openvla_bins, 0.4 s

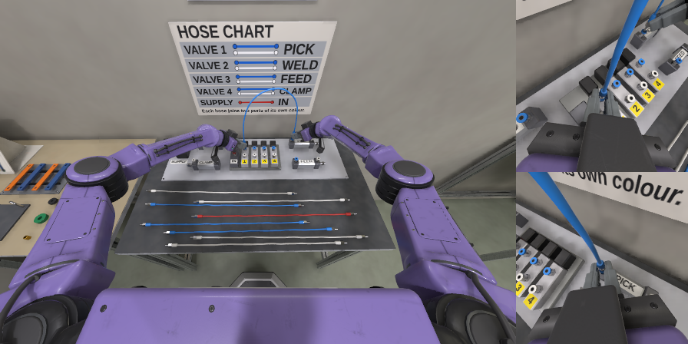R 186 -183 855, -47 -4 88, 75 -53 38, 13. L -74 -130 810, 54 2 84, 65 62 -44, 13. Base. Head 0 54. Camera 684, 0 -58 -81

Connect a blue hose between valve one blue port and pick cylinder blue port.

128 132 134 127 129 128 0 128 133 134 128 128 128 0 128 128 128 128 128
